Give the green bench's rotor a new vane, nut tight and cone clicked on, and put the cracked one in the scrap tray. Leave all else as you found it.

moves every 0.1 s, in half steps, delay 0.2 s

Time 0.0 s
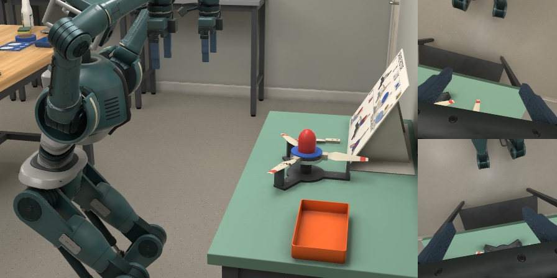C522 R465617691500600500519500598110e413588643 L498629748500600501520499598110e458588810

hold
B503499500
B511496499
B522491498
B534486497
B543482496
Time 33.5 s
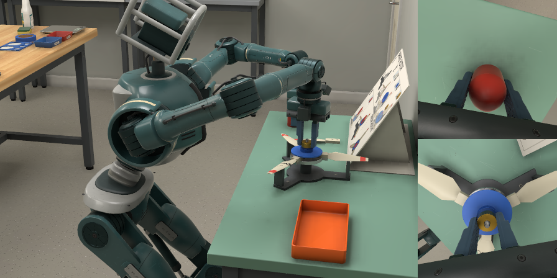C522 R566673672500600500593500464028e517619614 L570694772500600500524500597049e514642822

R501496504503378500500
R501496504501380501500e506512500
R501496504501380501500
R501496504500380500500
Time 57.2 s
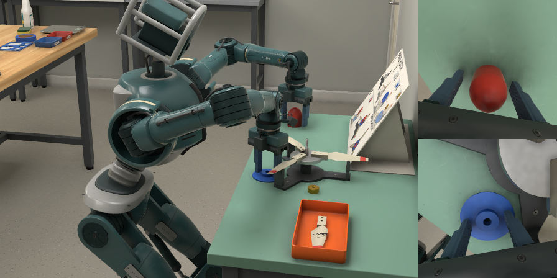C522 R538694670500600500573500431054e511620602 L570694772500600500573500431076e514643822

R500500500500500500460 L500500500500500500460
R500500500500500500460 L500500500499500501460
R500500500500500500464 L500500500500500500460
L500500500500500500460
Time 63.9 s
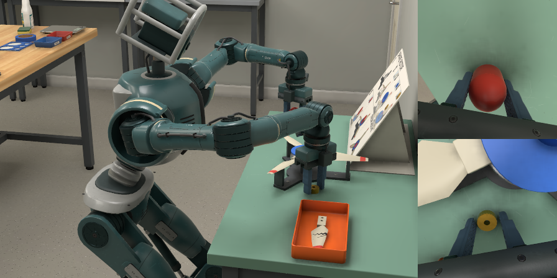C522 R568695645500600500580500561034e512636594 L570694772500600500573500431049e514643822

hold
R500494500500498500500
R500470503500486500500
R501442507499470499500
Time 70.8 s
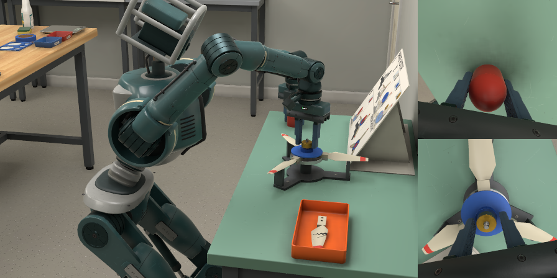C522 R566674672500600501417499556040e506597631 L570694772500600500573500431049e514643822

R501500501499450499500
R501500499499406499500
R500500497500384500500
R501500499500380500500e515524472
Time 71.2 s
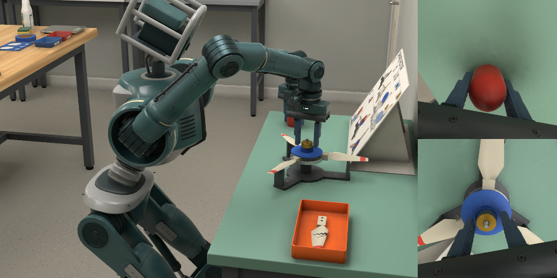C522 R566673672500600500406500534042e507598630 L570694772500600500573500431049e514643822

R500500500500380500500
R500500500500380500500
R500500500500380500500
R500500500500380500500
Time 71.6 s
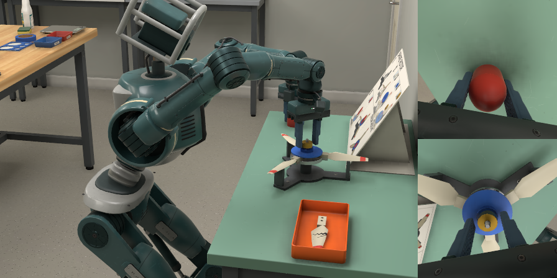C522 R566673672499600500414499448042e510603624 L570694772500600500573500431049e514643822

R500500500499380499500
R501500499500380500500e510522485
R500502500500380500500
R500500500500380500500
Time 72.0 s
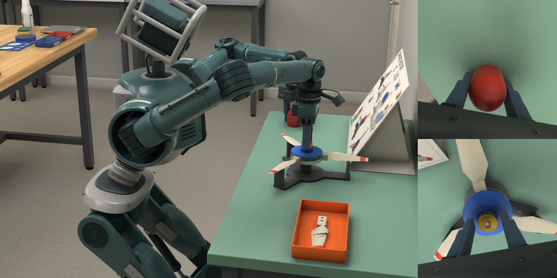C522 R566673672500600499475499403042e513609619 L570694772500600500573500431049e514643822

R500500500500380500500
R500500500500380500500
R500502500500380500500e507520490
R500500500500380500500
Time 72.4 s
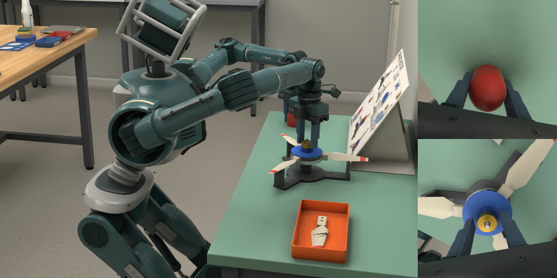C522 R566673672500600499569500427042e516615616 L570694772500600500573500431049e514643822

R500500500500380500500
R500500500500380500500
R500500500500380500500
R500500500500380500500e506518495
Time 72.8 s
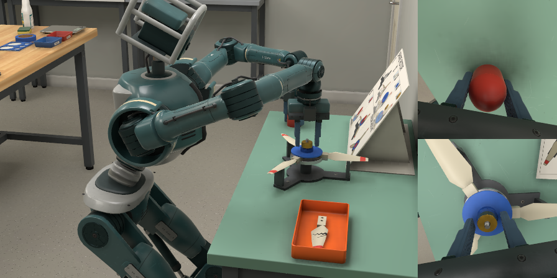C522 R566673672501600500600499507042e518620614 L570694772500600500573500431049e514643822

R500500500500380500500
R501500501500380500500
R503502500500380500500
R500500500499380501500
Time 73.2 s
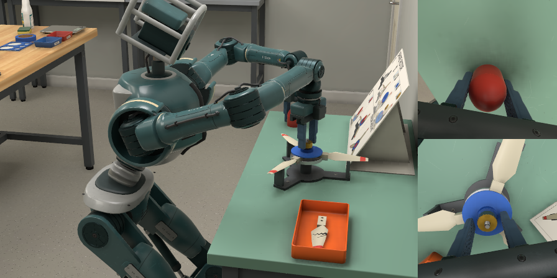C522 R566673672501600501557499582042e519624612 L570694772500600500573500431049e514643822

R499500499499380501500e504512502
R500500500500388500500
R500500500500430500500
R500500500500474500500
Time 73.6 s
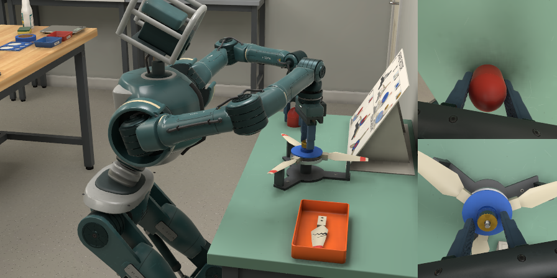C522 R566673672500600500472499596042e521628612 L570694772500600500573500431049e514643822

hold
hold
R500500500500500500460
R500500500500500500460
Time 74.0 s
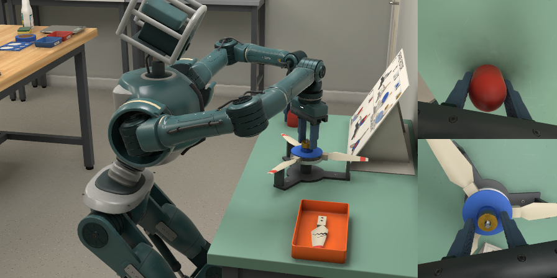C522 R566673672500600501453499588042e521629612 L570694772500600500573500431049e514643822

R500500500500500500462
hold
R500500500500510500500
R500500500500550500500
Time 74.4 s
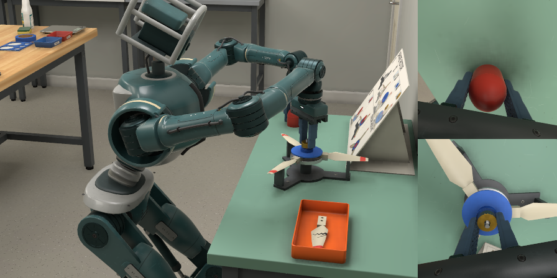C522 R566673672500600501452499588029e521629612 L570694772500600500573500431049e514643822

R500500500500594500500
R500500500500616500500e494478503
R500500500500620500500
R500500500500620500500
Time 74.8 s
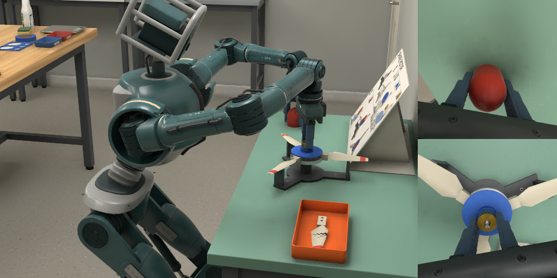C522 R566673672500600501498499600028e521628612 L570694772500600500573500431049e514643822

R500500500500620500500
R500500500500620500500
R501500501500620500500e493476507
R501500501500620500500
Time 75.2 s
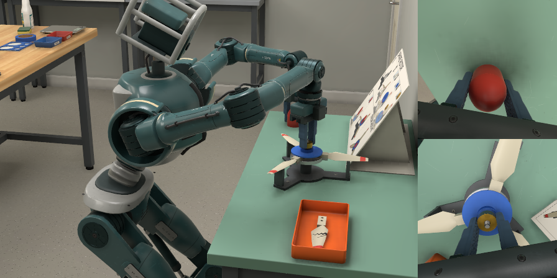C522 R566673672500600501568499573028e519624613 L570694772500600500573500431049e514643822

R501500501500620500500
R501500501500620500500
R501500501500622500500e490472512
R501500501500622500500
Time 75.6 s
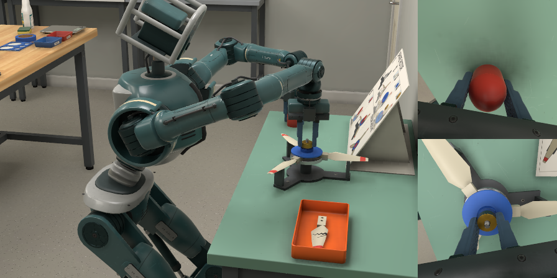C522 R566673672501600500598499482028e518620614 L570694772500600500573500431049e514643822

R501500501500620500500
R501500501500620500500
R501500501500620500500
R501500501500620500500e489472518
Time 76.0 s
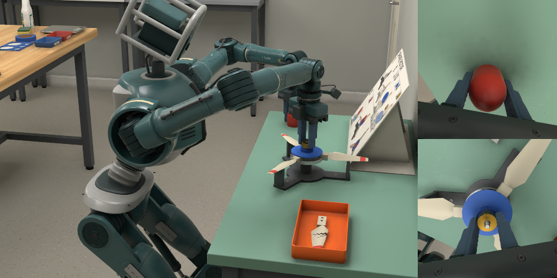C522 R566673672500600499548499412028e516614616 L570694772500600500573500431049e514643822

R501500501500620500500
R501500501500620500500
R501500501500620500500
R501500501500622500500e484470523
